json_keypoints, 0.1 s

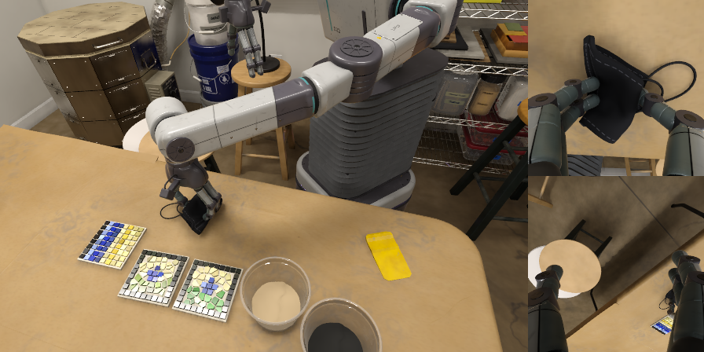R 562 57 963, 0 0 -100, 0 100 0, 126, tips 0 -75 146, 12 74 147, -12 74 147. L 817 295 758, -1 6 -100, 64 -77 -5, 39, tips 0 29 144, 12 -27 145, -12 -28 145. Camera 883 789 1310, -32 -64 -70, -88 48 -5
{"right": {"points": [562.6, 57.5, 1083.2, 562.4, -15.7, 963.4, 562.4, 130.4, 963.1], "thumb": [0.0, -74.9, 145.6], "index": [11.5, 73.6, 146.7], "middle": [-11.5, 73.6, 146.7]}, "left": {"points": [818.0, 287.1, 877.4, 836.2, 271.7, 756.1, 798.2, 317.4, 759.2], "thumb": [0.0, 29.1, 143.8], "index": [11.5, -27.3, 144.9], "middle": [-11.5, -27.6, 145.0]}}

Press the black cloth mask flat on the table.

{"right": {"points": [562.5, 57.2, 1083.5, 562.4, -16.0, 963.6, 562.5, 130.1, 963.4]}, "left": {"points": [811.0, 300.7, 878.7, 826.5, 283.4, 760.0, 806.9, 307.0, 758.0], "thumb": [0.0, 15.6, 140.7], "index": [11.5, -12.8, 141.7], "middle": [-11.5, -13.1, 141.7]}}
